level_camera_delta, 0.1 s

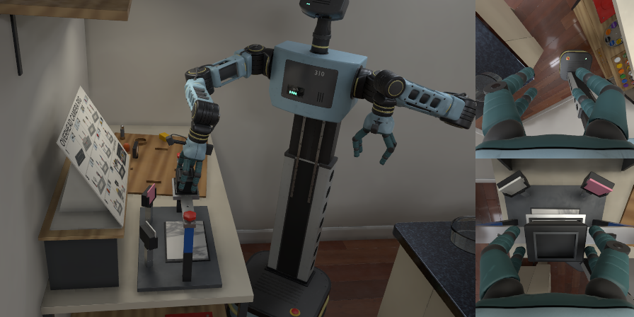R -96 711 1217, -21 98 -4, -18 0 98, 101, tips 19 -59 131, 19 58 131, -19 59 131, -19 -58 131. L 455 579 1211, 0 100 0, -89 0 46, 60, tips 19 38 131, 19 -38 131, -19 -37 131, -19 38 131. Base. Camera 978, 4 46 89, 100 -9 0

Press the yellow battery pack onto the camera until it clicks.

R503475503500501500498t499502500i500499500m500499500r500501500 L500500500500500500501t500500500i500501500m500500500r500500500 B500500500
